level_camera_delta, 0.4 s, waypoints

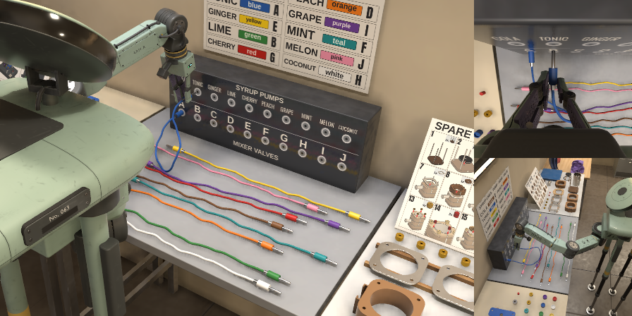R -126 744 1554, 12 97 21, 85 0 -53, 15. Base. Camera 923, 2 52 85, 100 -4 0

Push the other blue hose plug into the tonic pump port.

R504503506500500500485 B500500500
